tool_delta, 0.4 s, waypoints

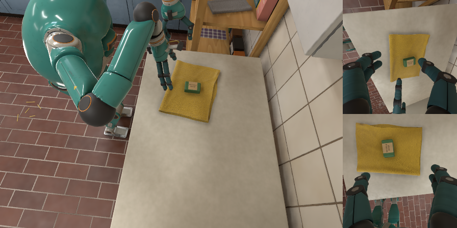R 20 582 497, 34 94 -6, -17 0 -99, 126, tips 0 -75 145, 12 74 146, -12 74 147. L 51 558 663, 25 97 -8, 93 -26 -27, 80, tips 0 49 145, 12 -48 147, -12 -48 147. Camera 1598, 3 88 47, 100 -4 0

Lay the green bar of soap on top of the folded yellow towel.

done
